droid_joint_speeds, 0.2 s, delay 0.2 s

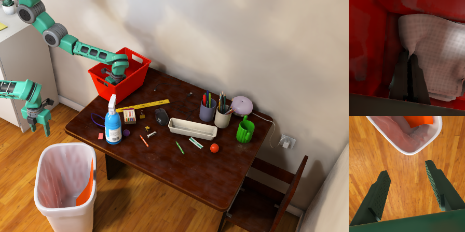R joints -1 -24 55 81 121 147 22, 410 -228 915, 0 0 -100, 99 17 0, 59. L joints 8 -9 44 53 139 126 115, 417 281 763, -21 -9 -97, 21 97 -14, 3. Torso joints 417. Base. Camera 1394 -973 2184, -30 64 -70, 87 48 7

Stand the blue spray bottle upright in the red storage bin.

[0.00, 0.00, 0.00, 0.00, 0.00, 0.00, 0.00, 0.43, 0.00, 0.00, 0.00, 0.00, 0.00, 0.00, 0.00, 0.80, 0.000, 0.000, 0.000, 0.00]
